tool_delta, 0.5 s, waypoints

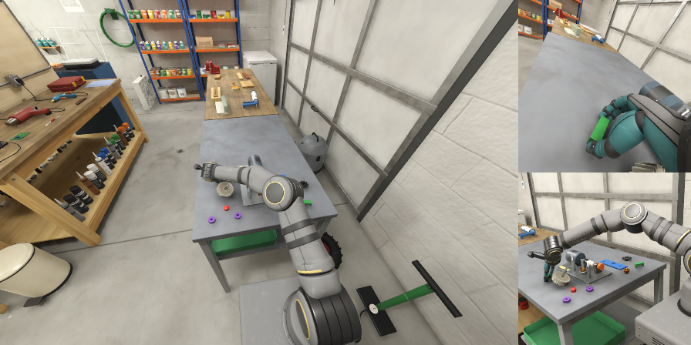R -190 609 601, -32 93 21, 55 0 83, 40, tips 12 13 105, 20 66 105, 5 66 105. Base. Camera 627, 0 69 72, 100 0 0

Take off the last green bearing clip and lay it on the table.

R505501486500500500518t500492500i499508500m500509500 B500500500
